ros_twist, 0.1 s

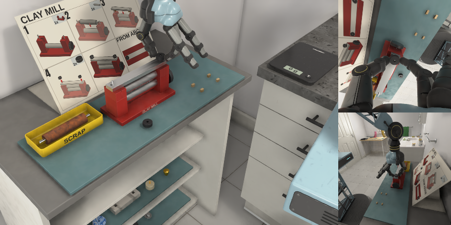R 685 -87 150, 0 0 -100, -99 -16 0, 24, tips 0 -25 176, 30 125 157, 0 23 178, -30 121 161. Camera 101 723 736, 44 -64 -63, -82 -57 1

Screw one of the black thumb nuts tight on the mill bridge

twist: {linear: {x: -0.008, y: 0.000, z: 0.000}, angular: {x: 0.01, y: 0.00, z: -1.24}}
gripper: {position: 0.009}
thumb: {thumb_x: 0.000, thumb_y: 0.065, thumb_z: -0.018}
index: {index_x: 0.000, index_y: -0.036, index_z: 0.037}
middle: {middle_x: 0.000, middle_y: -0.084, middle_z: -0.028}
ring: {ring_x: 0.000, ring_y: -0.016, ring_z: 0.014}
